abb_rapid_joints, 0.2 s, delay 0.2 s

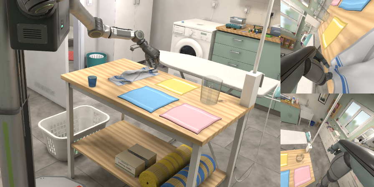R joints 118 4 40 12 -117 29, 708 70 1697, 0 0 -100, 100 0 0, 114, tips 18 -13 147, 25 124 148, 5 125 149, -15 125 145, -33 123 122. L joints 20 48 49 77 -49 -83, 653 706 906, 23 30 -93, -79 61 0, 7, tips 18 -37 147, 19 -73 149, 8 -52 85, -12 -48 73, -25 -47 66. Torso joints 928. Camera 369 -1371 1618, 9 91 -41, 100 -7 7
T_ROB_R: MoveAbsJ [117.8,3.9,40.5,12.2,-116.5,29.4], vmax, fine, tool0;
T_ROB_R: g_MoveTo 114.2;
T_ROB_R: Set_thumb [17.7,-12.7,147.0];
T_ROB_R: Set_index [25.1,124.1,148.4];
T_ROB_R: Set_middle [4.7,124.6,149.1];
T_ROB_R: Set_ring [-14.9,125.1,144.7];
T_ROB_R: Set_little [-33.4,122.9,122.4];
T_ROB_L: MoveAbsJ [20.5,47.6,48.7,77.0,-48.6,-83.4], vmax, fine, tool0;
T_ROB_L: g_MoveTo 7.1;
T_ROB_L: Set_thumb [18.2,-37.5,147.5];
T_ROB_L: Set_index [19.1,-73.0,149.0];
T_ROB_L: Set_middle [7.7,-51.8,84.5];
T_ROB_L: Set_ring [-11.7,-48.1,73.4];
T_ROB_L: Set_little [-25.3,-47.5,66.3];
Set_torso [928.4];

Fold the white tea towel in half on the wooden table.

T_ROB_R: MoveAbsJ [117.8,3.9,40.6,12.2,-116.6,29.4], vmax, fine, tool0;
T_ROB_L: MoveAbsJ [16.6,50.1,62.7,69.8,-50.4,-65.7], vmax, fine, tool0;
T_ROB_L: g_MoveTo 26.0;
T_ROB_L: Set_thumb [17.9,-25.4,147.8];
T_ROB_L: Set_index [17.6,-86.4,148.4];
T_ROB_L: Set_middle [7.6,-52.2,88.0];
T_ROB_L: Set_ring [-11.7,-48.0,79.0];
T_ROB_L: Set_little [-25.4,-47.2,69.3];
